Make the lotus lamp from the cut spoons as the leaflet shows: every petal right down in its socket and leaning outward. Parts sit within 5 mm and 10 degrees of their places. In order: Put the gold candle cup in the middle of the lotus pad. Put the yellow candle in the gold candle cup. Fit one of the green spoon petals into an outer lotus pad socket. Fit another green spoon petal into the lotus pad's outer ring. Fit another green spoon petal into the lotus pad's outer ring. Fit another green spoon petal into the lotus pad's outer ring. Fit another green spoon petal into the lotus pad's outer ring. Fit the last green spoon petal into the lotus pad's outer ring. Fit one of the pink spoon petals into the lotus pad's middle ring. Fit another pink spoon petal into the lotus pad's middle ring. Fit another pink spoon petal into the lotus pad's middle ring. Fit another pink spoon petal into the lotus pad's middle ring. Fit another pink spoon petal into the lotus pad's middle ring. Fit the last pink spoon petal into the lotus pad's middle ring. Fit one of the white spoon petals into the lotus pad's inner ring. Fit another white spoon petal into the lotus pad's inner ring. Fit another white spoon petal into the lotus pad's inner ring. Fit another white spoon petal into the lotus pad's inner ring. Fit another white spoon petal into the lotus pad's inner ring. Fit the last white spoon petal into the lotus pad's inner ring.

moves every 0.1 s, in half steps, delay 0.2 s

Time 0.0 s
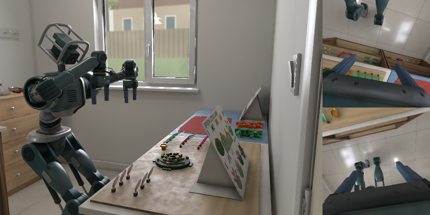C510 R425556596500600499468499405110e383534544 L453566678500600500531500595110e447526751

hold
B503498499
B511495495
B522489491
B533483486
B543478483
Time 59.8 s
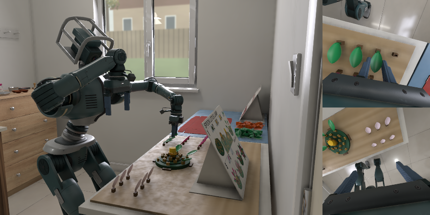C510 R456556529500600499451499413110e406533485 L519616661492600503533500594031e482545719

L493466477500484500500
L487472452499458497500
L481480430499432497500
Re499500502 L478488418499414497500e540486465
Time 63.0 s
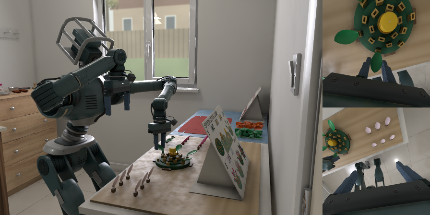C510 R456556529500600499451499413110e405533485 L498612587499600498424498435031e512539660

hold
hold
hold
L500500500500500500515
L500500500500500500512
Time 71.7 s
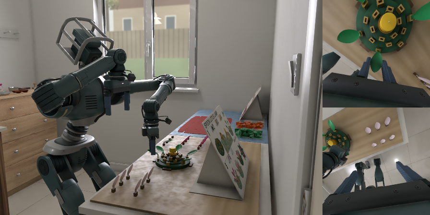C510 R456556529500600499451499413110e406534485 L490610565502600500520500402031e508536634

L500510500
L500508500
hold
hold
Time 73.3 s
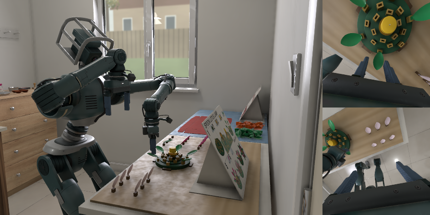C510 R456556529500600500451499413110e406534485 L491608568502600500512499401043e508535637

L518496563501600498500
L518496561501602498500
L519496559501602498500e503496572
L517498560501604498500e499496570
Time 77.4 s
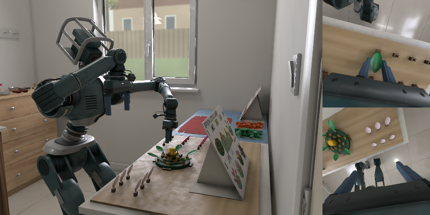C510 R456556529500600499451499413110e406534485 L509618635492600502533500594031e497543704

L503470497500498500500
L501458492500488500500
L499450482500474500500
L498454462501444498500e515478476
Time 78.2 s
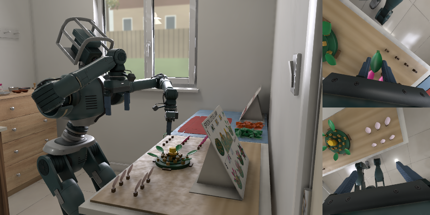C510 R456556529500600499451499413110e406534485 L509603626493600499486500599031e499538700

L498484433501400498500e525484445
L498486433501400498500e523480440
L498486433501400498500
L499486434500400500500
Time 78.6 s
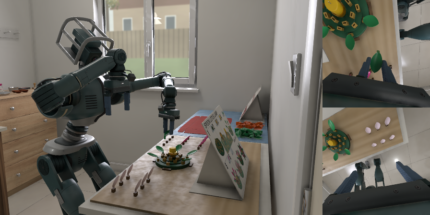C510 R456556529500600499451499413110e406534485 L509599611496600496422500563031e505534689

L498486433500400500500
L498488433500400500500
L497490435500400500500e508480429
L497490435500400500500e504476429
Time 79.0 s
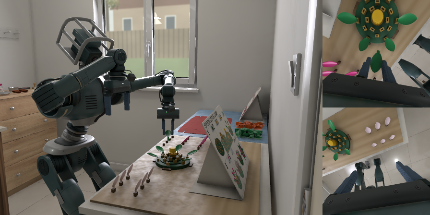C510 R457556529500600499451499413110e406534485 L508596597500600496400500494031e509531675

L497490435500400500500e500478428
L497492435502398501500
L497492435502398501500
L497492435499400502500
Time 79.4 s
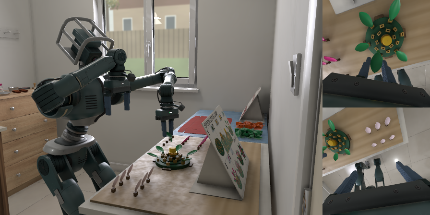C510 R456556529500600499451499413110e406534485 L508595584502600497424500435031e510526659

L497494435499402502500
L497498435499402502500
L496500432499400502500
L496502432500400500500e476494432
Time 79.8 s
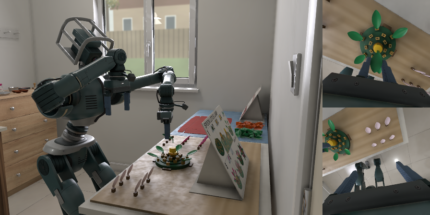C510 R456556529500600499451499413110e406534485 L507593568502600501498501400031e508525643

L494508436500400500500e473496433
L495520438497400501500
L497534444497404501500
L499550460497426501500
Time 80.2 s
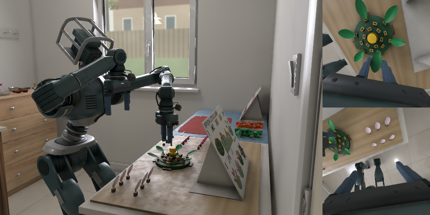C510 R456556529500600499451499413110e406534485 L506594554501600502567501426031e503524628

L499558478498450499500
L499548493498474499500
L499532497
L500516500
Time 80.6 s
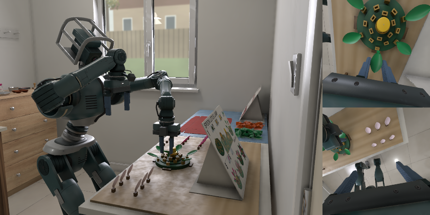C510 R457556529500600499451499413110e406534485 L506605547500600501594500466031e500530618

L500506500500500500500
hold
hold
L499502502
L497506501501500498500
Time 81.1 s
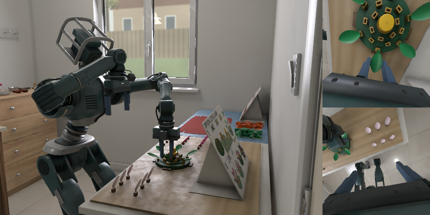C510 R456556529500600499451499413110e406534485 L506608547500600500595500467031e500532618

L500510500
L500512500
L500512500
L498512499
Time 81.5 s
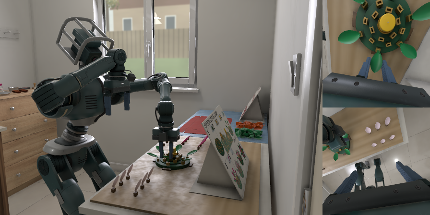C510 R456556529500600499451499413110e406534485 L506609547501600501595500467031e500532618

L500514500
L500512500
L500510500
L500508500
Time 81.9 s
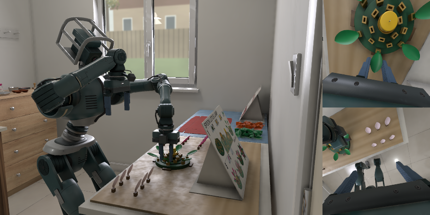C510 R456556529500600499451499413110e406534485 L505612547500600501595500467031e500534617

hold
L500502500
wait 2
L500500500500500500514
L500500500500500500512
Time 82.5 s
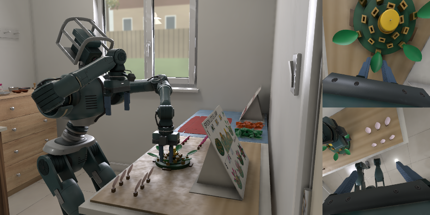C510 R456556529500600499451499413110e406534485 L505613547501600501595500467031e500535617

hold
L500500500
L500496500
L500486500
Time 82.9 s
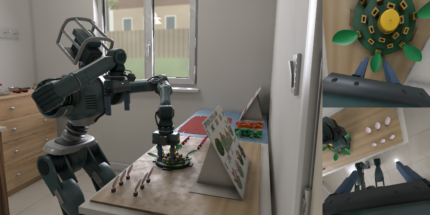C510 R456556529500600499451499413110e406534485 L505613547501600501595500467043e500535617

L501468503500506500500
L504452506500518500500
L512446517500542500500
L524454533502570501500
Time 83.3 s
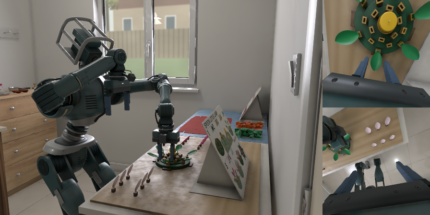C510 R456556529500600499451499413110e406534485 L505610547501600501594500466043e500533618

L533468548503588499500
L537484554501596498500
L538492557501600498500
L540496558501600498500
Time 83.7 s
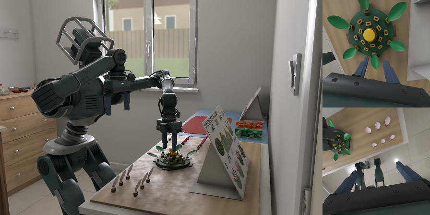C510 R456556529500600500451499413110e406534485 L510600553501600501569500427043e503528625

L540498558501600498500
L540500558501600498500
L539502559501602498500
L539502559501602498500e510506560
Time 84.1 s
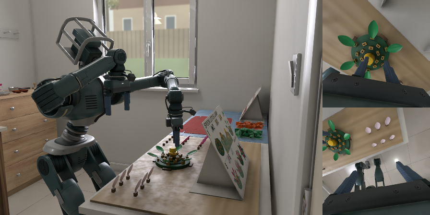C510 R456556529500600500451499413110e406534485 L518599566503600499502499400043e508529639

L540504558501600498500e507506556
L540504558501600498500e506510555
L538504557500600500500e504514554
L538504557498600499500e502514554
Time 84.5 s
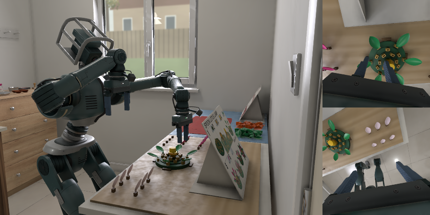C510 R456556529500600500451499413110e406534485 L527600578503600497433500426043e510531652

L537504559498600499500
L537506559500600500500
L539506559500600500500
L539506559500600500500
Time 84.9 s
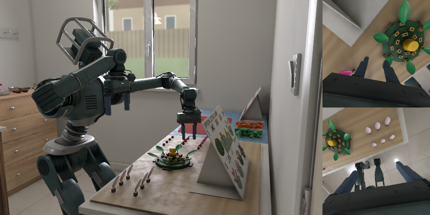C510 R456556529500600500451499413110e406534485 L535600591500600495400500491043e511534663

L537508559500602500500
L537506559499602502500
L537506559499600502500
L537508559500600500500e496504518
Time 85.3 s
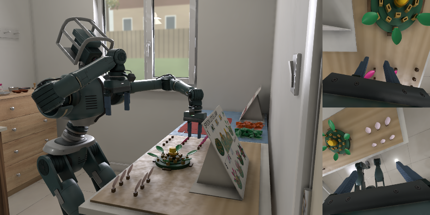C510 R456556529500600499451499413110e406534485 L543602603496600495421500561043e510538671

L538508561500600500500e499502513
L540508562501602503500
L540510562501590503500
L540512562502566501500
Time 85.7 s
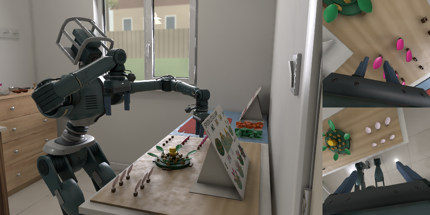C510 R456556529500600499451499413110e406534485 L551603616493600499483500598043e510539676

L532514550500538500500
L519514531500516500500
L509512515
L504506506
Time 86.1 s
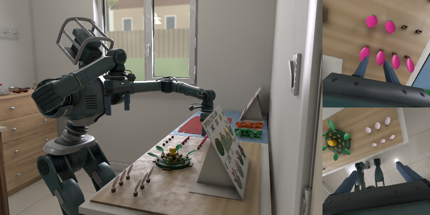C510 R456556529500600499451499413110e406534485 L559606629492600502532500595043e509542678

L502502501501500498500
hold
hold
hold
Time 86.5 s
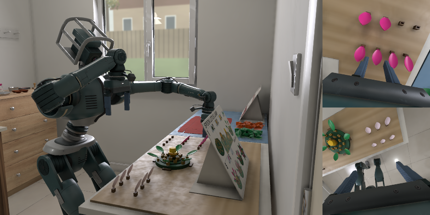C510 R456556529500600499451499413110e406534485 L560607631493600503534500594043e509542678

L498510504
L495520506498498499500
L495530506
L497532503
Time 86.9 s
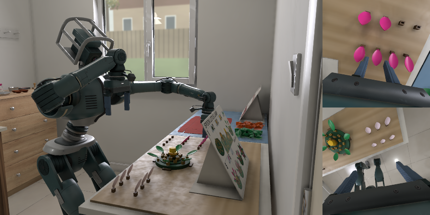C510 R456556529500600499451499413110e406534485 L560609631493600503534500594043e509543679

L498526499
L498516499
L500508500
L500504500
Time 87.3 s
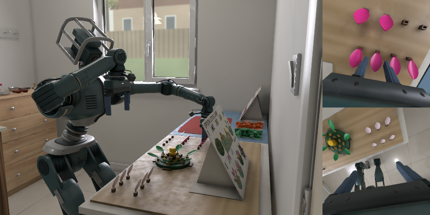C510 R457556529500600499451499413110e406534485 L560615632493600502533500594043e509545680

hold
L500500500499500502484
hold
hold
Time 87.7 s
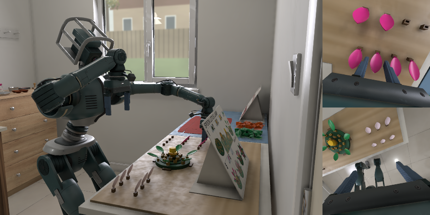C510 R456556529500600499451499413110e406534485 L560615632493600502533500594043e509546679

hold
hold
L500500500501500498495
hold
hold
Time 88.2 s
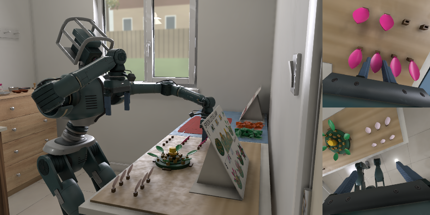C510 R456556529500600499451499413110e406534485 L560615632493600502533501594031e509546679

L500494500
L500486500
L503478499
L502472496
